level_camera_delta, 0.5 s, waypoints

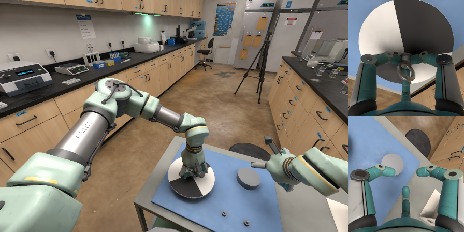R 343 438 332, 17 77 62, 98 -5 -21, 49, tips 0 -33 134, 28 16 133, -28 16 133. L 73 541 382, 0 100 0, -75 0 -66, 20, tips 0 19 132, 16 -9 132, -15 -8 132. Base. Camera 601, 0 55 84, 100 0 0

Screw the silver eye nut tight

R501500499500500500501t500500500i500500500m500500500 L500499499500393500507t500503500i503499500m497498500 B500500500
